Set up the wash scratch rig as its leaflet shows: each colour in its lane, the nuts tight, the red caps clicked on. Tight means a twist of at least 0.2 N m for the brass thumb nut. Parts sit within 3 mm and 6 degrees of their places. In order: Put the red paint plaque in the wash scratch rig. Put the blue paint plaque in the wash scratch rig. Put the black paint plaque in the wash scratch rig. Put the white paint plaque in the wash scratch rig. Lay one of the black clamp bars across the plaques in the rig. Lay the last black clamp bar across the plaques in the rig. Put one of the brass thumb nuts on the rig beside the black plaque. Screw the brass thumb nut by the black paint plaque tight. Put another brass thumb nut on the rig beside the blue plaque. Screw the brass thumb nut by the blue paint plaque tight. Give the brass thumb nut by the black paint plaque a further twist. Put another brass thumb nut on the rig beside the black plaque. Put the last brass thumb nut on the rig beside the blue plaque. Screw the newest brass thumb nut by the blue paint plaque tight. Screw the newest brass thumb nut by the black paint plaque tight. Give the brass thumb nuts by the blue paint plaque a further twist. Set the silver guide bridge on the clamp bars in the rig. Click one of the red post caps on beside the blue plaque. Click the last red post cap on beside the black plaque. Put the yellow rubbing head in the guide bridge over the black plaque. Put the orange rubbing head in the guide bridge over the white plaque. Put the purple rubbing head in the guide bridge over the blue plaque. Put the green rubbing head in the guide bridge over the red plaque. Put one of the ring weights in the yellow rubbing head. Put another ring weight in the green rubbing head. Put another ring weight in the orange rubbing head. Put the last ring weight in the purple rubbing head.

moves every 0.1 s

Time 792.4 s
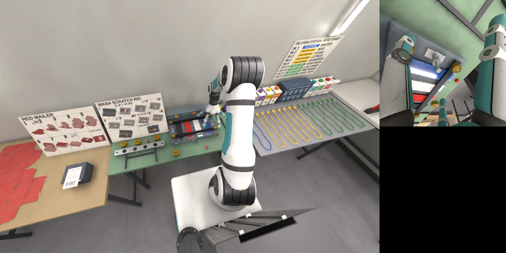C555 R541686394503597475484476404158t500409646i612464630m553573647r447573647l387463629e540555334 E486554

R495499493t500507502
R494498493
R494497494t500502501
R493497494
R491497495t500505502
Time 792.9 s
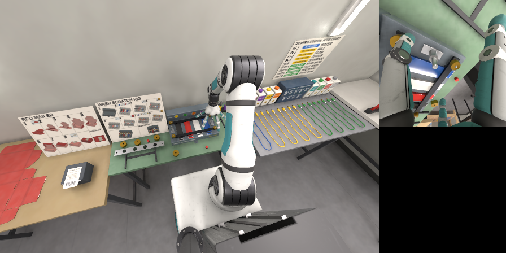C555 R540686391503597474482475405158t500407645i612464630m553573647r447573647l387463629e539554333 E486554

R490497496
R488496496t500509503
R487497497t500511504
R486497499t500512504
R485497501t500513505
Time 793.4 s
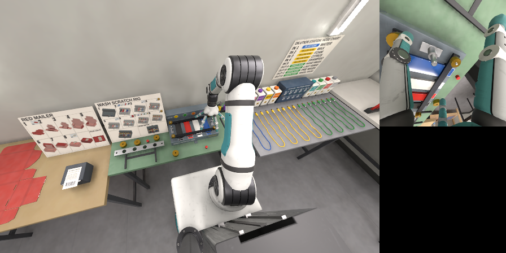C555 R538686390503596473477475406158t500405645i612464630m553573647r447573647l387463629e537554333 E486554

R484497503t500514505
R484498504t500514505
R484498505t500513504
R484499506t500513504
R484499507
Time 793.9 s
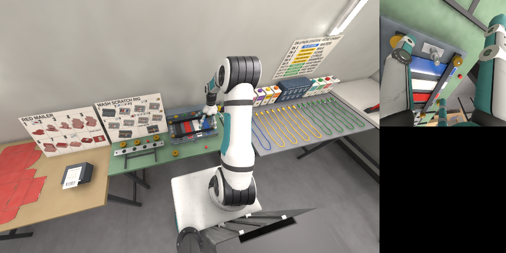C555 R536686392504596473473475407158t500411647i612464630m553573647r447573647l387463629e536555335 E486554

R484500506t500510503
hold
Rt500507502
Rt500506502
hold
R488499503t500505501
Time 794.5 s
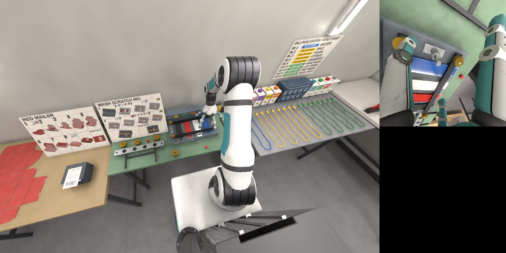C555 R536686393504596474471476407158t500413648i612464630m553573647r447573647l387463629e535556335 E486554

R492499501t500505501
R497500500t500504501
R500500499t500504501
R503499498t500503501
R504499496t500502501
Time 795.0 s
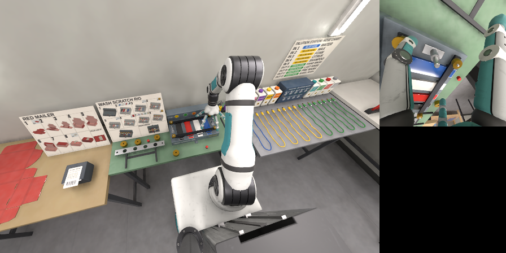C555 R539686392504597475477476406158t500413647i612464630m553573647r447573647l387463629e538555334 E486554

R503499494t500501501
R501499492
R498499492t500497499
R494499492t500496498
R491499495
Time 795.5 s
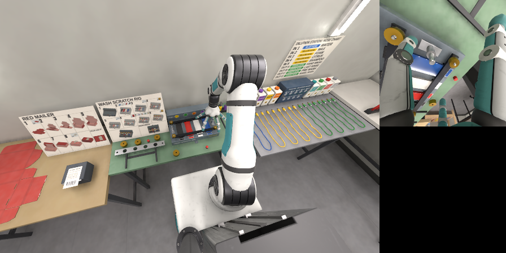C555 R540686389503597475485476404158t500412647i612464630m553573647r447573647l387463629e539553332 E486554

R489499498
R489499500
R490499502
R492499505
R493499507
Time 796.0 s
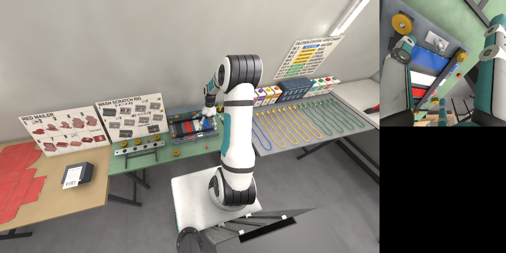C555 R534685390503597475485475404158t500410646i612464630m553573647r447573647l387463629e536553333 E486554

R495500508
R496500508
R498499508
R501499507
R504500504
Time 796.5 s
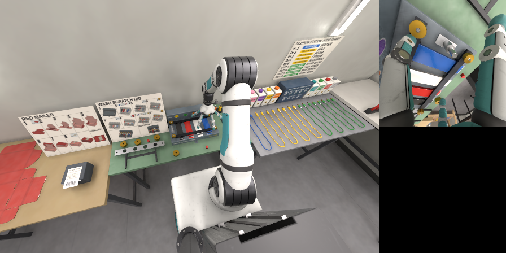C555 R532685394503597475485475404158t500411646i612464630m553573647r447573647l387463629e536556335 E486554

R505500501
R506499500
R508500500t500499500
R509500500t500498500
R510500500
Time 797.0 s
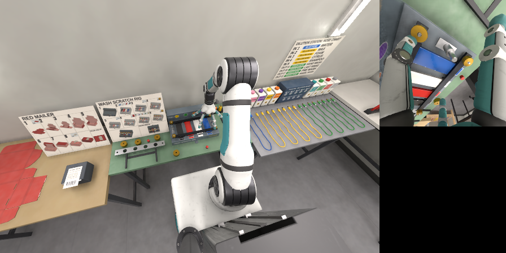C555 R534686395503597475487476404158t500412647i612464630m553573647r447573647l387463629e537556335 E486554

R510500500
Rt500496499
Rt500495498
hold
Rt500494497
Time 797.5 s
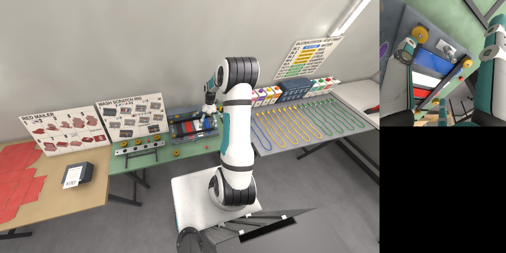C555 R535686395503597475490476404158t500413648i612464630m553573647r447573647l387463629e538556336 E486554

R509500500
R511500501t500493497
R513501502
R513501502t500492497
Rt500491496
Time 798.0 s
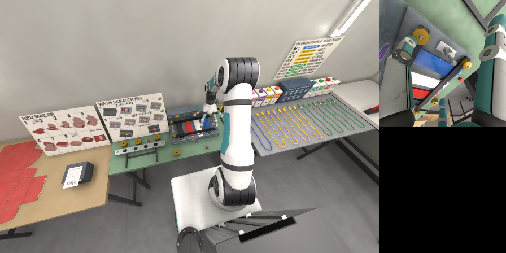C555 R536686396502597475492476403158t500413647i612464630m553573647r447573647l387463629e539556336 E486554

Rt500491496
R508500498
Rt500503502
Rt500506503
R499498502t500508504
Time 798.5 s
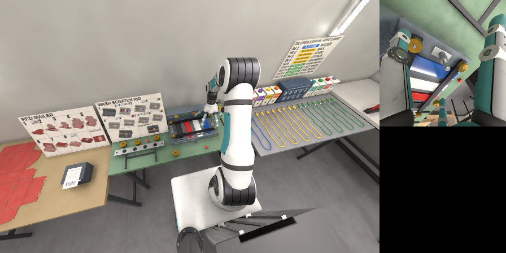C555 R538686396503597475486476404158t500401643i612464630m553573647r447573647l387463629e538557336 E486554

R500498505t500510505
R498498506t500510504
R496499506t500508503
R493500502t500507502
R491500498
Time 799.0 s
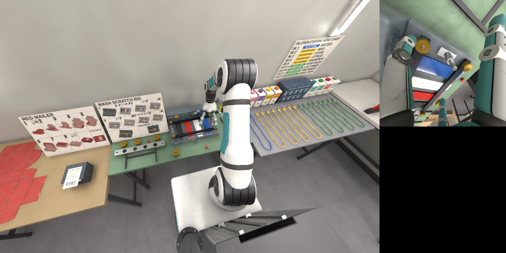C555 R536686399503597475485475404158t500411647i612464630m553573647r447573647l387463629e537558338 E486554

R491499495
R493500492t500502501
R495500491
R496500491t500500501
R498499491t500499500
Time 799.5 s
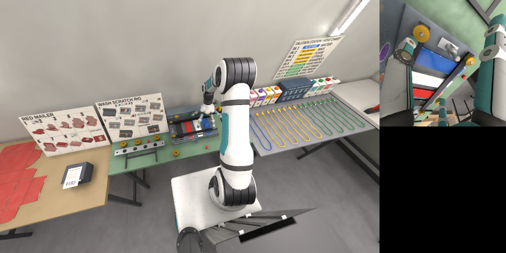C555 R532686395503597475485475404158t500413648i612464630m553573647r447573647l387463629e536557336 E486554

R500498492t500497499
R503498495
R506500498t500498499
R508500500
R509501501
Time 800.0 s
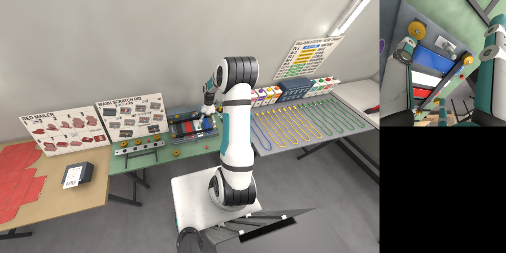C555 R534686394503597475487476404158t500412648i612464630m553573647r447573647l387463629e537556335 E486554

R510501501t500497499
R511500502
Rt500495498
Rt500493497
Rt500492496
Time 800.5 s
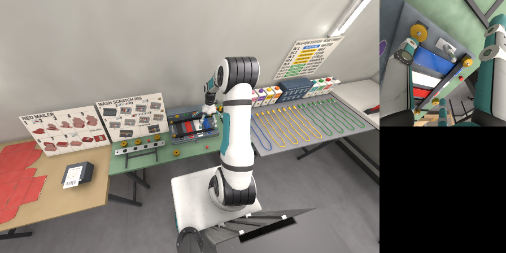C555 R535686395503597475490476404158t500415648i612464630m553573647r447573647l387463629e538556335 E486554

Rt500491496
Rt500490496
R509500502t500489496
R510500503t500488496
R511500504t500487495
R512500504t500486495
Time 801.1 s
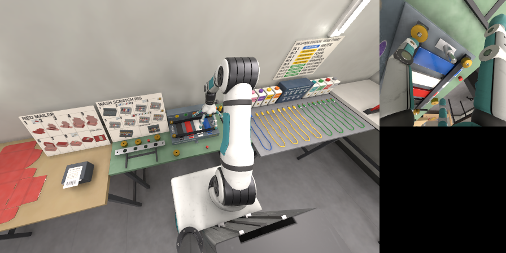C555 R536686395503597475491475404158t500416648i612464630m553573647r447573647l387463629e538556336 E486554

Rt500484494
Rt500483493
Rt500482492
Rt500481491
Rt500480491
R510500505t500479490
R510500506t500479490
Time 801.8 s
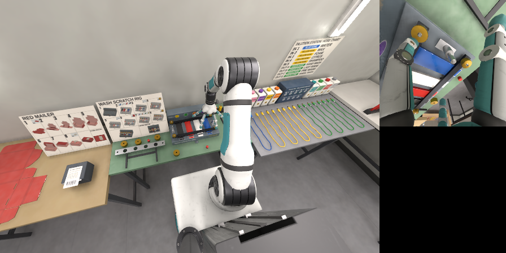C555 R536686396502597475492475404158t500415648i612464630m553573647r447573647l387463629e539556337 E486554

R509501507t500478489
R509501507t500476489
R509500506t500477489
Rt500504503
Rt500513507
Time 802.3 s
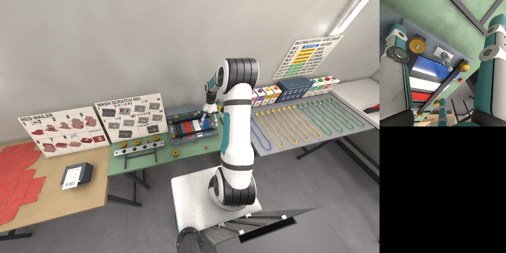C555 R537686397503597475486475404158t500396640i612464630m553573647r447573647l387463629e537558337 E486554

Rt500516508
hold
Rt500508503
Rt500508503
Rt500509503
Rt500509503
Rt500510503
hold
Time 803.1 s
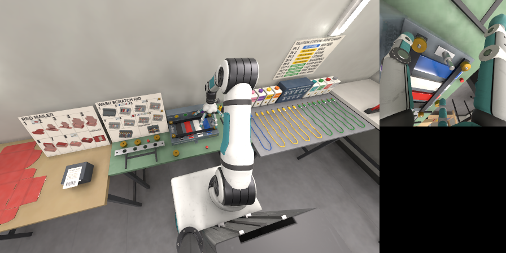C555 R537686397503597475485476404158t500406645i612464630m553573647r447573647l387463629e538557336 E486554

R500499498t500511504
R499499500t500511504
R498499501t500512504
R496499502t500511504
R494500500
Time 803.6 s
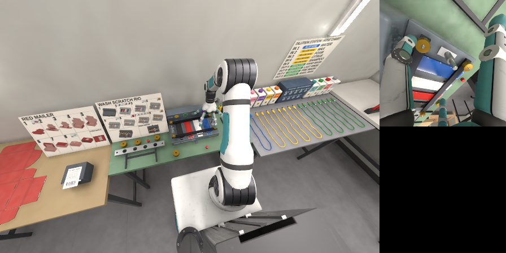C555 R536686399503597475485476404158t500413647i612464630m553573647r447573647l387463629e537558337 E486554

R493500495
R493499492t500505502
R495499491
R496500490t500502501
R498500490t500499500
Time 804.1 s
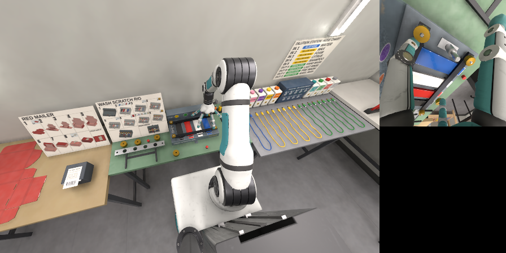C555 R532686396503597475485476404158t500417649i612464630m553573647r447573647l387463629e536557336 E486554

R499499491t500497499
R501499492t500496498
R502500494t500495498
R505500498
R506500502
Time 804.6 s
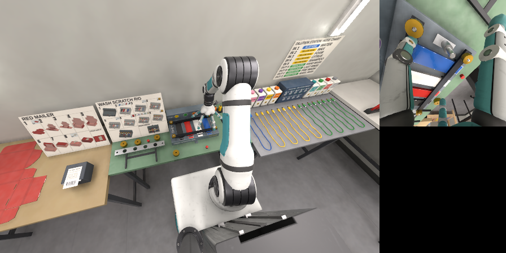C555 R533686393503597475486476404158t500413648i612464630m553573647r447573647l387463629e536555335 E486554

R507500504t500497499
R508500504
Rt500493497
Rt500491497
Rt500489496
R505500501t500488495
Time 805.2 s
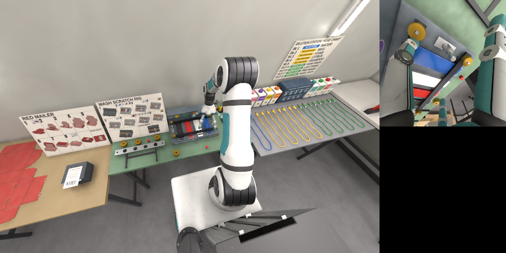C555 R534686394503597475488476404158t500416649i612464630m553573647r447573647l387463629e537556335 E486554

R505500502t500487495
R505499504t500486494
R506499505t500485494
Rt500484493
Rt500482493
Rt500481492
Rt500480491
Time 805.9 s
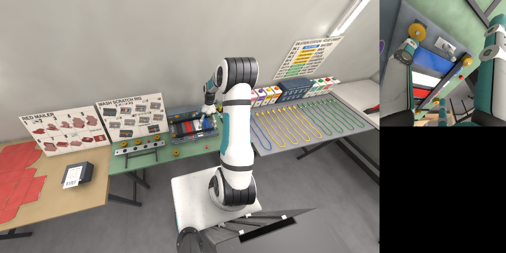C555 R534686395503597474488475404158t500415648i612464630m553573647r447573647l387463629e537556336 E486554

Rt500479491
Rt500479490
R506500505t500478490
R507499507t500478489
R508499506t500479490
Rt500480490
hold
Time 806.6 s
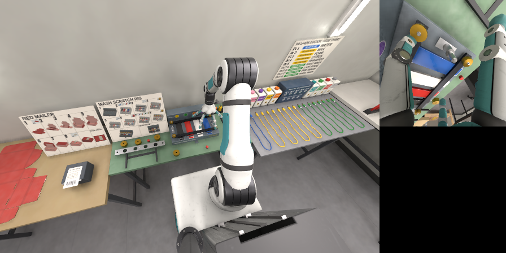C555 R535686396503597475489475404158t500402643i612464630m553573647r447573647l387463629e538557337 E486554

Rt500491495
Rt500511506
Rt500516509
Rt500515507
Rt500511505
